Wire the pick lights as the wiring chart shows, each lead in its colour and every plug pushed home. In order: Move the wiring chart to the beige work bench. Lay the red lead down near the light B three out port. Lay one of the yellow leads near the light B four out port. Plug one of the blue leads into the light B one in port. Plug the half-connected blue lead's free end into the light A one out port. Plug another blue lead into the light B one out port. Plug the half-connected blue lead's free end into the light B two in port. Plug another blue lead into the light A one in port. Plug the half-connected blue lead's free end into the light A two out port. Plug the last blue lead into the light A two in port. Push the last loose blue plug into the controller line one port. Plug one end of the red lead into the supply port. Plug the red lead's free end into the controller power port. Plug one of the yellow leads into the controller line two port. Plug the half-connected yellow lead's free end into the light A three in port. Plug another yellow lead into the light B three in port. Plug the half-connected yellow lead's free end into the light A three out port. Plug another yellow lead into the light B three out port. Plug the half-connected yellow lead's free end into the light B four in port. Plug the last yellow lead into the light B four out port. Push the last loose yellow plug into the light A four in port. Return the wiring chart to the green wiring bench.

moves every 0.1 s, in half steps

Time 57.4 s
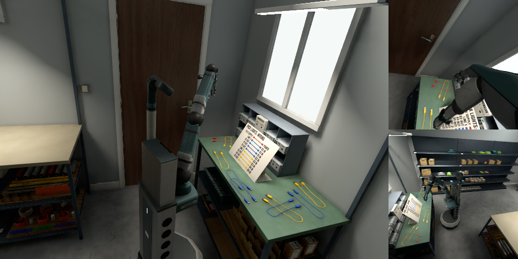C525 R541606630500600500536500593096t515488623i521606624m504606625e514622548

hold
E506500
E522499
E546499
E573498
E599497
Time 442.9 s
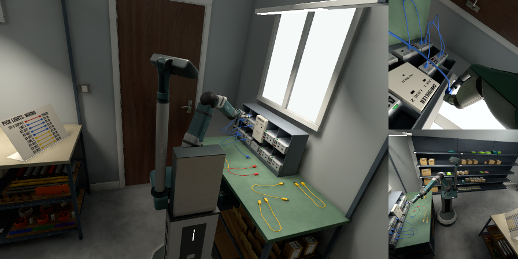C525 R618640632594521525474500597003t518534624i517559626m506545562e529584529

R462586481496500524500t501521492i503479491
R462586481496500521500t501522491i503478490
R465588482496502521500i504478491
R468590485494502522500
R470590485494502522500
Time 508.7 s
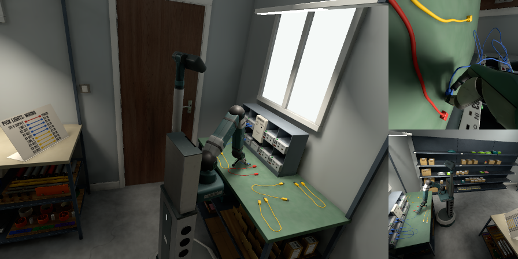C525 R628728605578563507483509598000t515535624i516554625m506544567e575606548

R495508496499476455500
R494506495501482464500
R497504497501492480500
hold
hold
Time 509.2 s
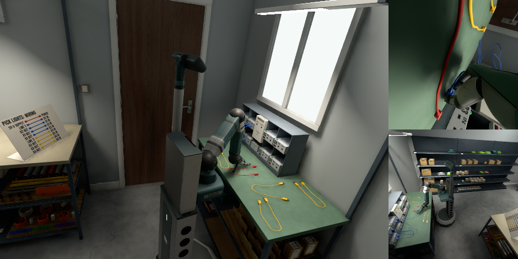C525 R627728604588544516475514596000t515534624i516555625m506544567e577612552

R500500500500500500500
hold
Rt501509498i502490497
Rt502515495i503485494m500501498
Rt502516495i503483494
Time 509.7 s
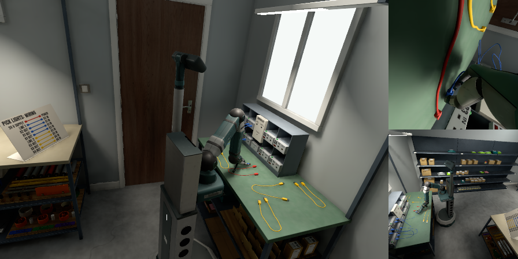C525 R627728604588544516475514596002t515534624i517556626m506544566e577612552

Rm500500497
Rt502516495i502483493m500500498
Ri502482493
hold
hold
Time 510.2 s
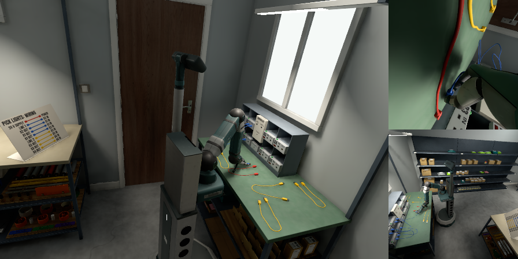C525 R627728604588544516475514596002t515533624i516556626m506544564e577612552

R500486500
R501470498
R501458498
R501452498
R503446500
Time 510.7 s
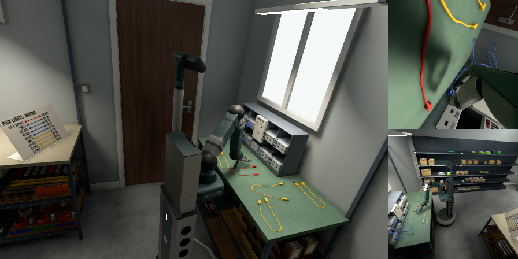C525 R628719604588544516476514596002t515533624i516555626m506544564e573605548

R506446500
R506462500
R503480500500500500500
hold
hold
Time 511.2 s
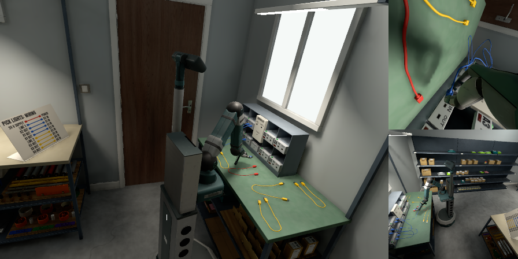C525 R628712604588544516476514596002t515533624i516555626m506544564e570599543

hold
hold
hold
R498476514517504501500
R498454530536508507500
R496442539548510509500
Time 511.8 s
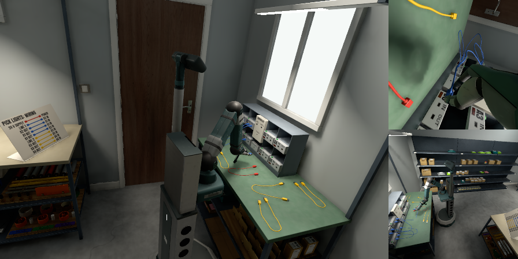C525 R628705608587544520480496598002t515533624i516555626m506544564e569598543

R496434541552508510500
R495430546556504511500
R493426549561502512500
R493426549562498514500
R493426549561496515500
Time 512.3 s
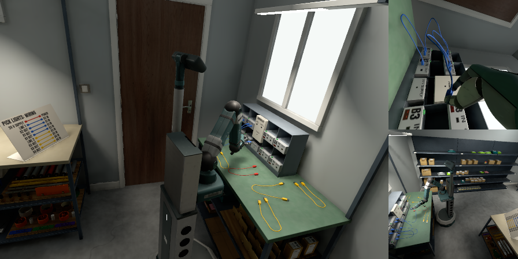C525 R627687620584540538486449585002t515533624i516555626m506544564e567598544

R494430547562492516500
R497436547564488515500
R499450544565486513500
R503460542565482513500
R505470541565478513500
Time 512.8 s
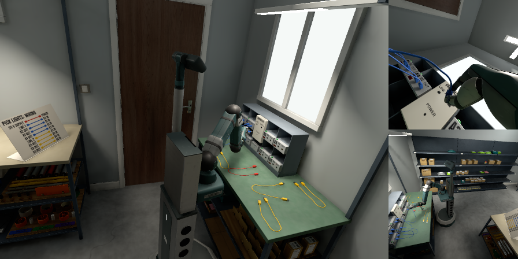C525 R626671634572521566490409540002t514533624i516555626m506544564e570606551

R507480538562474514500
R510486538555476510500
R516490537544478506500
R521494537531484503500
R525498535520490501500
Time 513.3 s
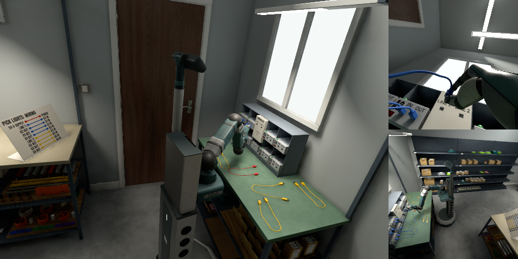C525 R630665646555491583495400492002t514533624i516555626m506544564e577624561

R525500532
R522500527
R515500516
R508500506
R503500503
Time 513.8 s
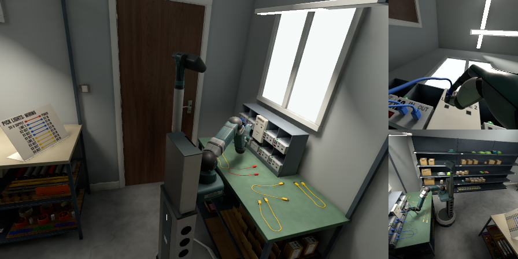C525 R634665651555489583496401490002t514533624i516555626m506544564e578630563

hold
hold
R515496495502498504500
R532494490503496508500
R537494487504496511500
R536496489505496510500
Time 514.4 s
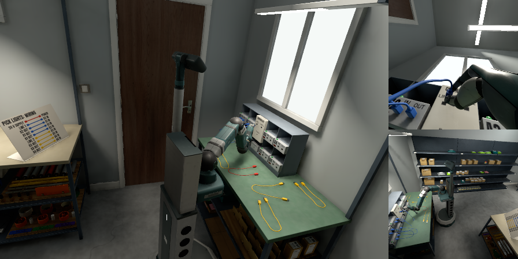C525 R639665650554490584501401488002t514533624i516555626m506544564e580630561

R525496492503498505500
R514498499
R509498502
R507500501500502500500
R506500502
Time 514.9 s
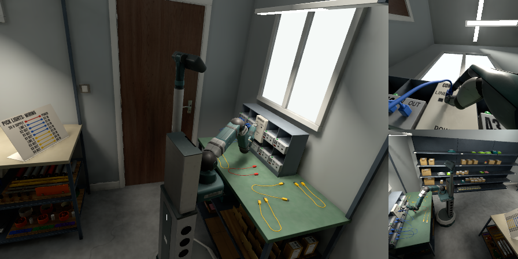C525 R643664649553490584504401486002t514533624i516555626m506544564e582631561

R502500504500500500500
R500500506
R500500506
R500500506
R500500506t503518494m500501499
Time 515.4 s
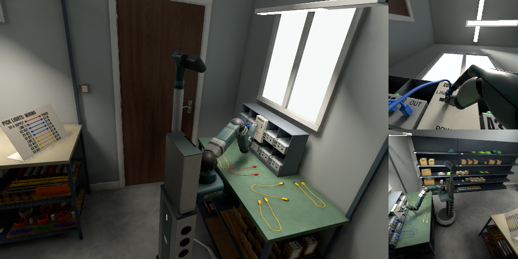C525 R643664650553490584504401486002t514533624i516555626m506544564e582631561

R499500504
R496498502
R493498499500498500500
R488500498
R483500501500498500500
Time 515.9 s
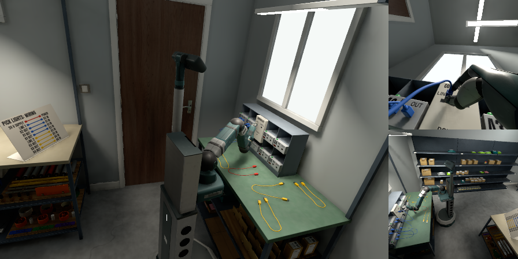C525 R642664650553490585504401486002t514533624i516555626m506545563e581631561

R481500507500496500500
R481500513500496500500
R484500518500496500500
R490500515
R494500508
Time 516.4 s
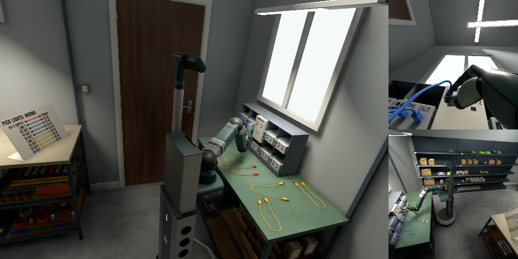C525 R638664654550490586504401487002t514533624i516555626m506545563e580631563

hold
hold
hold
hold
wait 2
R509498511
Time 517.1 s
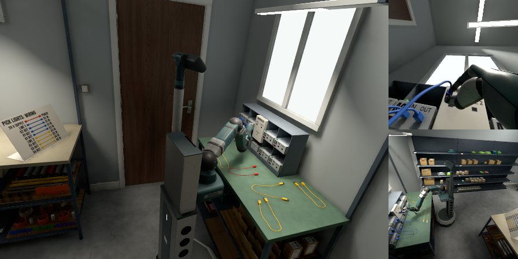C525 R637664654550490586504401487002t514533624i516555626m506545563e579631563

R517498517499500502500
R518500513
R513500506
R509500502
R507500501500500500500
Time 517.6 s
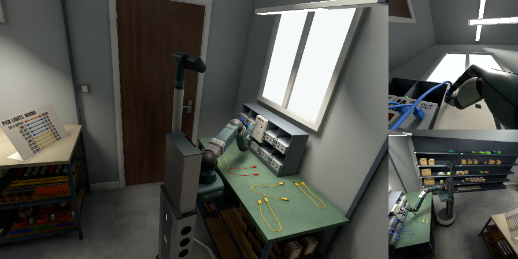C525 R641664657550491586505401487002t514533624i516555626m506545563e580634563

R507498501
R507498501
hold
hold
R505500504
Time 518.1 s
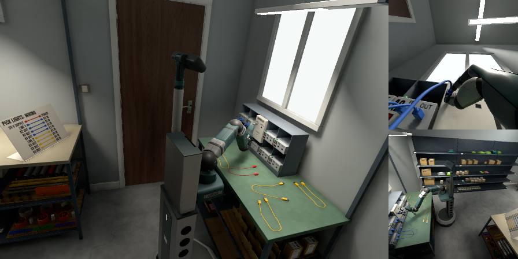C525 R641664657550491586505401487002t515533624i516555626m506545563e581634563

R503500505
R505500507
R505500507
R503500508
R503502508
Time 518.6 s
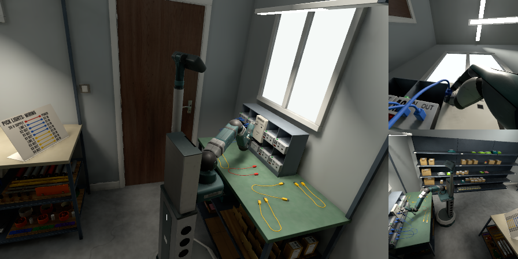C525 R641664659550491586505401487002t516533624i516555626m506545563e580635564

hold
hold
R505500504
hold
hold
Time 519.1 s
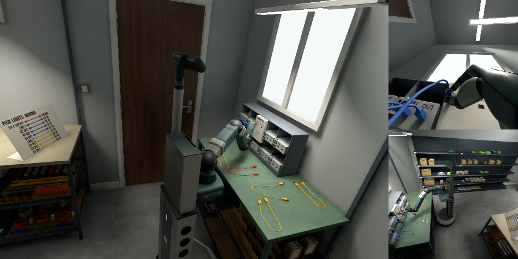C525 R641664659550491586505401487002t516533624i516555626m506545563e580635564

hold
R499502502
R494502500500498500500
R493500499
R488498495
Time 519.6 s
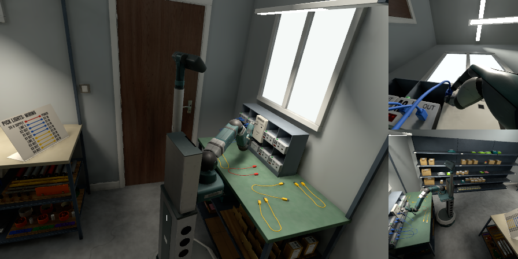C525 R640664659550491586505401487002t515533624i516555626m506545563e580634564

R489498491
R493500486
R496500483
R499500483500500500500
R499500489
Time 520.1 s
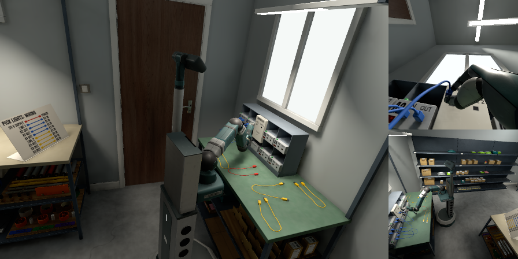C525 R638664655550491586505401487002t515533624i516555626m506545563e580632563

R500500494500500500500
R500498497
hold
hold
hold
R506502508503500500500
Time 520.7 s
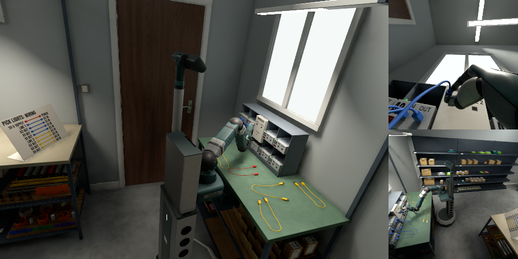C525 R638664655550491586505401487002t515533624i516555626m506545563e580631563

R512502513504498498500
R514502512503500500500
R513500506
R513498503
R512500502
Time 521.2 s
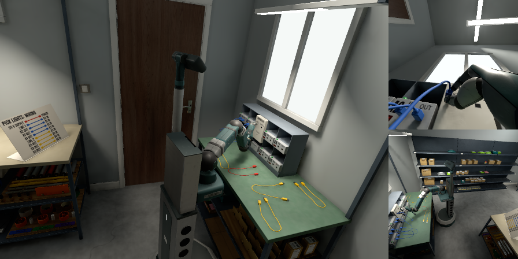C525 R641664657550489586505401485002t515533624i516555626m506545563e581635564

R507500504
R506500505
R506502508
R505502510
R505502510500500500500
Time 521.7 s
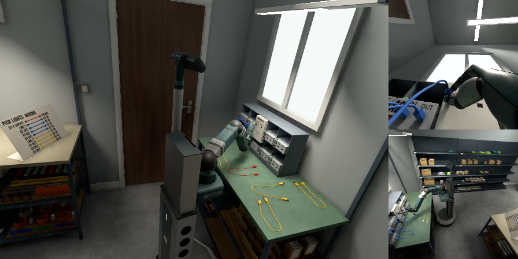C525 R641664658549489586505401485002t516533624i516555626m506545563e581636564

R503500508
R504500511t500517494
R504502511500500500500
hold
hold
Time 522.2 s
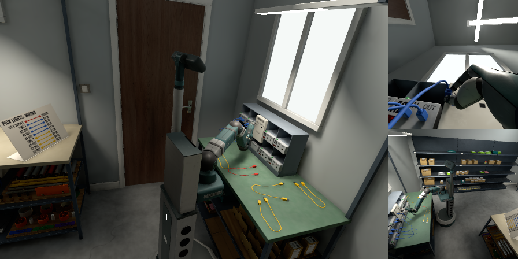C525 R641664660549489586504401485002t516533624i516555626m506545563e581637564

R500500503
R496500502500498500500
R493500496
R491500492
R490498484500500500500
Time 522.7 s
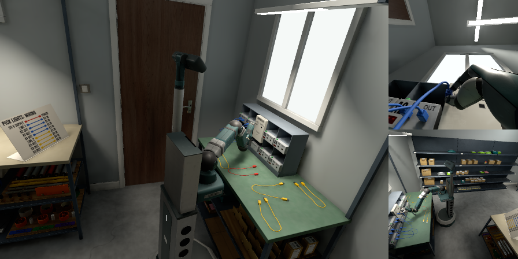C525 R640664659549489587505401485002t514533624i516555626m506545563e580636564

R491500479
R497500479500502500500
R500498482
R500500487
R502500494
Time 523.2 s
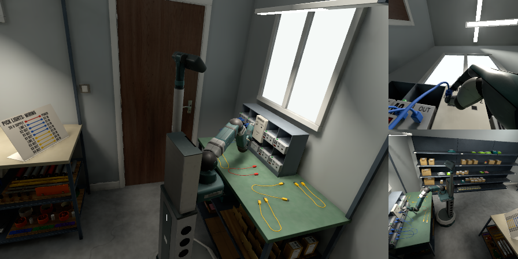C525 R639664654549489586505401485002t514533624i516555626m506545563e580632563

Rt504517495
hold
hold
R506504500503502497500
R510506501507502495500
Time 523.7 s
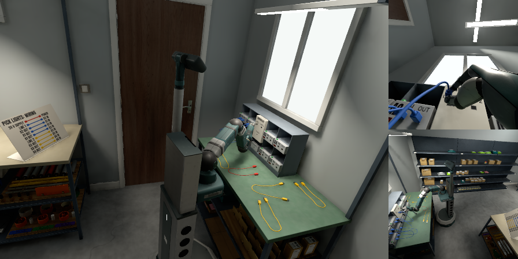C525 R639664654550488586504401484002t514533624i516555626m506545563e581633563

R510506501507502495500
R506502500
R503500500
hold
hold
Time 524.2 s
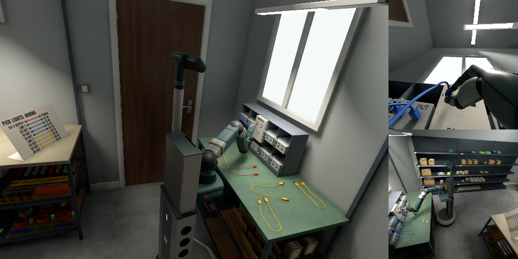C525 R641665654550484585501402481002t514533624i516555626m506545563e582637564

hold
hold
R504500501
R506498502
R506498502
R503498503
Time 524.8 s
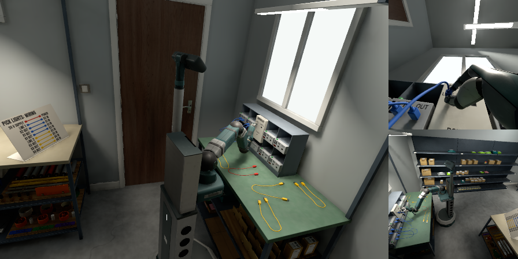C525 R642664655550484585501402481002t514533624i516555626m506545563e582637564

R504498501
R504498498
R504498495
R501496498
R500496503
